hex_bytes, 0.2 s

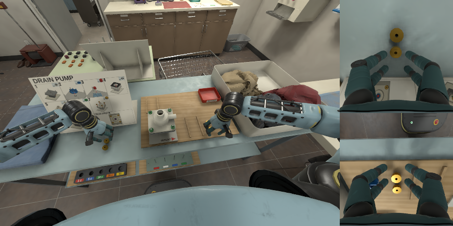R 230 541 271, 0 100 0, -99 0 -14, 36, tips 19 -26 131, 19 26 131, -19 26 131, -19 -27 131. L -339 557 245, 0 100 0, -99 0 -15, 36, tips 19 26 131, 19 -27 131, -19 -26 131, -19 26 131. Base. Head -9 54. Camera 586, 0 81 58, 100 0 0

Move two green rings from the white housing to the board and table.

7FE7FC7E5800800800AD7800800800800800800800800800800800800800800800800800800ADE800800800800800800800800800800800800800800800800800
